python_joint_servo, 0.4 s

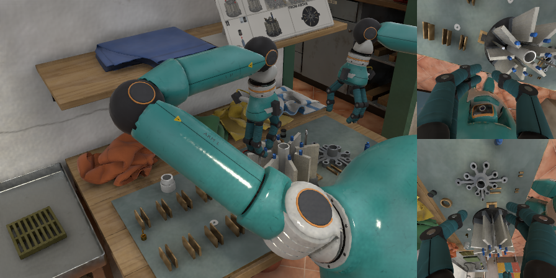R joints 98 94 -48 117 117 -90 -128, 428 -252 188, 0 26 -97, -100 0 0, 69, tips 0 -44 146, 12 42 147, -12 43 146. L joints 146 67 -84 122 -55 85 10, 359 86 235, -1 -6 -100, 27 -96 6, 17, tips 0 18 145, 12 -17 146, -12 -17 146. Torso joints 381. Base. Camera -257 574 753, 74 -41 -53, -51 -86 -6
right.servo_j([1.712, 1.633, -0.845, 2.038, 2.051, -1.571, -2.226])
right.gripper.move(0.069)
right.move_thumb(0.000, -0.044, 0.146)
right.move_index(0.012, 0.042, 0.147)
right.move_middle(-0.012, 0.043, 0.146)
left.servo_j([2.551, 1.178, -1.461, 2.130, -0.955, 1.483, 0.180])
left.gripper.move(0.017)
left.move_thumb(0.000, 0.018, 0.145)
left.move_index(0.012, -0.017, 0.146)
left.move_middle(-0.012, -0.017, 0.146)
torso.move(0.381)
base.move(0.000, 0.000, 0.000)

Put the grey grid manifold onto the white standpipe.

right.servo_j([1.713, 1.632, -0.845, 2.038, 2.050, -1.572, -2.225])
right.gripper.move(0.070)
right.move_index(0.012, 0.043, 0.147)
left.servo_j([2.538, 1.300, -1.492, 2.150, -0.953, 1.477, 0.369])
left.gripper.move(0.018)
left.move_index(0.012, -0.016, 0.146)
